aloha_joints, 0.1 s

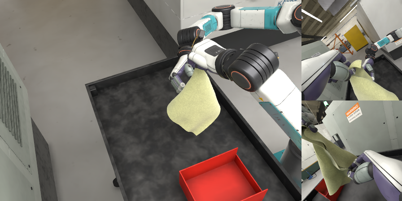R joints 55 60 -39 112 101 -38 48, 549 -118 1024, -8 91 -40, 99 11 5, 0, tips 17 47 121, 21 61 122, 4 50 124, -13 50 120, -28 52 107. L joints 97 23 -52 83 106 -71 -17, 550 -63 1176, 2 -39 -92, -17 90 -39, 0, tips 19 -54 119, 16 -69 122, 6 -37 83, -8 -29 64, -17 -31 57. Torso joints 305. Camera 853 438 1698, -19 -64 -74, -93 36 -8
[1.697, 0.400, -0.908, 1.443, 1.857, -1.244, -0.293, 0.00, 0.019, -0.054, 0.119, 0.016, -0.069, 0.122, 0.006, -0.037, 0.083, -0.008, -0.029, 0.064, -0.017, -0.031, 0.057, 0.951, 1.053, -0.685, 1.954, 1.755, -0.667, 0.843, 0.00, 0.017, 0.047, 0.121, 0.021, 0.061, 0.122, 0.004, 0.050, 0.124, -0.013, 0.050, 0.120, -0.028, 0.052, 0.107, 0.305]

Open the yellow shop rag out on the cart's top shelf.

[1.738, 0.489, -0.962, 1.582, 1.771, -1.201, -0.032, 0.00, 0.017, -0.066, 0.113, 0.017, -0.056, 0.120, 0.006, -0.035, 0.079, -0.008, -0.029, 0.063, -0.017, -0.031, 0.057, 1.112, 0.998, -0.717, 1.889, 1.732, -0.863, 0.779, 0.00, 0.018, 0.065, 0.112, 0.021, 0.053, 0.120, 0.005, 0.041, 0.120, -0.013, 0.051, 0.120, -0.028, 0.053, 0.107, 0.304]
